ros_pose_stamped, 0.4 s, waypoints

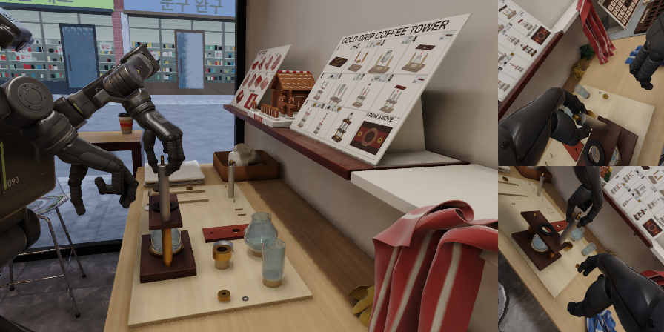R 362 -180 1034, 0 1 -100, 82 57 0, 63, tips 15 8 125, 24 85 126, 6 86 126, -10 40 66, -22 39 59. L 436 -12 1055, 0 0 -100, -95 30 0, 18, tips 15 -28 124, 24 -62 126, 6 -60 125, -9 -40 62, -21 -39 56. Base. Camera 642 -770 1281, 0 96 -27, 100 1 2
right_pose: {position: {x: 0.3619, y: -0.1801, z: 1.0336}, orientation: {x: -0.462, y: -0.887, z: -0.003, w: 0.002}}
right_gripper: {position: 0.0625}
right_thumb: {thumb_x: 0.0147, thumb_y: 0.0081, thumb_z: 0.1247}
right_index: {index_x: 0.0240, index_y: 0.0854, index_z: 0.1256}
right_middle: {middle_x: 0.0063, middle_y: 0.0858, middle_z: 0.1257}
right_ring: {ring_x: -0.0097, ring_y: 0.0399, ring_z: 0.0657}
right_little: {little_x: -0.0216, little_y: 0.0392, little_z: 0.0590}
left_pose: {position: {x: 0.4357, y: -0.0125, z: 1.0554}, orientation: {x: -0.591, y: 0.807, z: 0.002, w: 0.000}}
left_gripper: {position: 0.0181}
left_thumb: {thumb_x: 0.0153, thumb_y: -0.0280, thumb_z: 0.1242}
left_index: {index_x: 0.0235, index_y: -0.0622, index_z: 0.1257}
left_middle: {middle_x: 0.0062, middle_y: -0.0602, middle_z: 0.1251}
left_ring: {ring_x: -0.0095, ring_y: -0.0398, ring_z: 0.0621}
left_little: {little_x: -0.0207, little_y: -0.0394, little_z: 0.0562}
base: {forward: 0.0000, left: 0.0000, turn_left: 0.000}

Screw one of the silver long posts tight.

right_pose: {position: {x: 0.3622, y: -0.1807, z: 1.0334}, orientation: {x: -0.462, y: -0.887, z: -0.002, w: 0.002}}
right_gripper: {position: 0.0628}
right_thumb: {thumb_x: 0.0148, thumb_y: 0.0074, thumb_z: 0.1247}
right_index: {index_x: 0.0240, index_y: 0.0856, index_z: 0.1256}
right_middle: {middle_x: 0.0063, middle_y: 0.0859, middle_z: 0.1258}
right_ring: {ring_x: -0.0098, ring_y: 0.0399, ring_z: 0.0658}
right_little: {little_x: -0.0213, little_y: 0.0392, little_z: 0.0584}
left_pose: {position: {x: 0.4350, y: -0.0143, z: 1.0545}, orientation: {x: -0.242, y: 0.970, z: -0.001, w: 0.001}}
left_gripper: {position: 0.0031}
left_thumb: {thumb_x: 0.0143, thumb_y: -0.0390, thumb_z: 0.1212}
left_index: {index_x: 0.0227, index_y: -0.0554, index_z: 0.1238}
left_middle: {middle_x: 0.0062, middle_y: -0.0542, middle_z: 0.1231}
left_ring: {ring_x: -0.0094, ring_y: -0.0399, ring_z: 0.0581}
left_little: {little_x: -0.0208, little_y: -0.0397, little_z: 0.0533}
base: {forward: -0.0001, left: 0.0000, turn_left: 0.001}
